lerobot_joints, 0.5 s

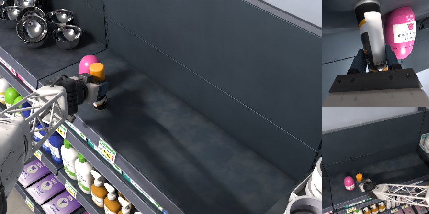R joints -45 -31 61 88 -93 22 104, 615 490 96, 85 31 -42, -34 94 0, 47. Camera 43 -408 956, 51 54 -67, 74 -68 2
{"j1.pos": -44.7, "j2.pos": -30.9, "j3.pos": 61.5, "j4.pos": 87.8, "j5.pos": -92.7, "j6.pos": 22.1, "j7.pos": 104.0, "grip.pos": 50}

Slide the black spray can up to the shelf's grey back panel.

{"j1.pos": -44.7, "j2.pos": -30.6, "j3.pos": 60.4, "j4.pos": 88.1, "j5.pos": -91.7, "j6.pos": 22.0, "j7.pos": 103.0, "grip.pos": 44}
